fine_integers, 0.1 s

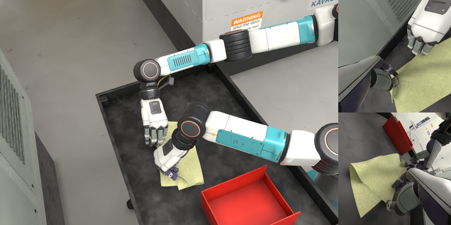R 717 -202 862, 26 4 -97, -4 100 3, 36, tips 15 22 122, 21 73 123, 4 73 123, -13 73 119, -28 75 108. L 710 -56 888, -21 5 -98, -96 20 21, 0, tips 16 -52 120, 22 -66 123, 4 -45 122, -13 -51 119, -28 -53 107. Camera 853 438 1698, -19 -64 -74, -93 36 -8
71746,-20227,86162,-473,28807,511,3595,1524,2215,12204,2083,7322,12284,434,7298,12258,-1278,7315,11925,-2774,7539,10757,70986,-5579,88823,18866,-23307,-2542,0,1642,-5246,12046,2181,-6552,12297,426,-4477,12168,-1251,-5060,11930,-2808,-5253,10677

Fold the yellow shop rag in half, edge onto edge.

71961,-19819,86490,-455,28813,512,3616,1536,2182,12211,2082,7253,12281,437,7292,12261,-1275,7321,11922,-2764,7539,10779,70986,-5574,88818,18867,-23306,-2542,0,1780,-6915,11098,2080,-5336,11998,460,-4167,11978,-1252,-5053,11930,-2799,-5247,10689
